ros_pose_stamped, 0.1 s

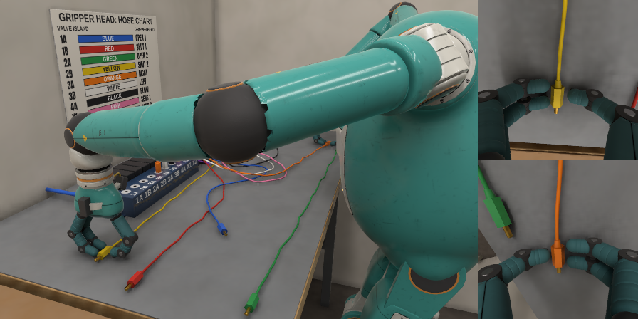R 234 -462 0, 2 0 -100, 98 -21 2, 19, tips 0 -19 129, 12 17 130, -12 18 130. L 516 406 1, 1 -2 -100, -100 -4 -1, 20, tips 0 19 130, 12 -18 131, -12 -18 131. Base. Camera 68 878 391, 34 -88 -32, -93 -36 -1
right_pose: {position: {x: 0.2345, y: -0.4619, z: -0.0003}, orientation: {x: 0.778, y: 0.628, z: 0.005, w: 0.006}}
right_gripper: {position: 0.0191}
right_thumb: {thumb_x: 0.0000, thumb_y: -0.0186, thumb_z: 0.1293}
right_index: {index_x: 0.0115, index_y: 0.0175, index_z: 0.1304}
right_middle: {middle_x: -0.0115, middle_y: 0.0177, middle_z: 0.1304}
left_pose: {position: {x: 0.5158, y: 0.4062, z: 0.0014}, orientation: {x: 0.721, y: -0.693, z: 0.011, w: 0.003}}
left_gripper: {position: 0.0202}
left_thumb: {thumb_x: 0.0000, thumb_y: 0.0194, thumb_z: 0.1299}
left_index: {index_x: 0.0115, index_y: -0.0181, index_z: 0.1312}
left_middle: {middle_x: -0.0115, middle_y: -0.0177, middle_z: 0.1307}
base: {forward: 0.0000, left: 0.0000, turn_left: 0.000}

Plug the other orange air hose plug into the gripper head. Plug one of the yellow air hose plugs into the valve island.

right_pose: {position: {x: 0.2339, y: -0.4621, z: -0.0004}, orientation: {x: 0.778, y: 0.628, z: 0.005, w: 0.006}}
right_gripper: {position: 0.0169}
right_thumb: {thumb_x: 0.0000, thumb_y: -0.0157, thumb_z: 0.1294}
right_index: {index_x: 0.0115, index_y: 0.0150, index_z: 0.1304}
right_middle: {middle_x: -0.0115, middle_y: 0.0153, middle_z: 0.1303}
left_pose: {position: {x: 0.5159, y: 0.4063, z: 0.0015}, orientation: {x: 0.721, y: -0.693, z: 0.011, w: 0.003}}
left_gripper: {position: 0.0176}
left_thumb: {thumb_x: 0.0000, thumb_y: 0.0159, thumb_z: 0.1299}
left_index: {index_x: 0.0115, index_y: -0.0151, index_z: 0.1312}
left_middle: {middle_x: -0.0115, middle_y: -0.0153, middle_z: 0.1307}
base: {forward: 0.0000, left: -0.0001, turn_left: 0.000}
